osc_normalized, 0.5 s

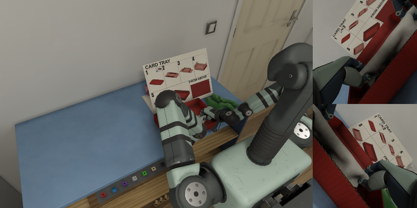R 464 -192 31, 33 3 -94, 94 9 33, 2, tips 14 36 103, 18 51 106, 4 50 105, -11 44 102. L 464 5 31, 33 -3 -94, -94 11 -33, 2, tips 13 -36 102, 16 -51 105, 3 -50 104, -10 -47 103. Base. Camera -86 404 911, 62 -33 -71, -47 -88 0

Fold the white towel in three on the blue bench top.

[0.051, -0.003, -0.016, 0.000, 0.000, 0.000, 1.00, 0.000, 0.000, 0.000, 0.000, 0.000, 0.000, 0.000, 0.000, 0.000, 0.000, 0.000, 0.000, 0.058, 0.001, -0.018, 0.000, 0.000, 0.000, 0.99, 0.000, 0.000, 0.000, 0.000, 0.000, 0.000, 0.000, 0.000, 0.000, 0.000, 0.000, 0.000, 0.000, 0.000, 0.000]
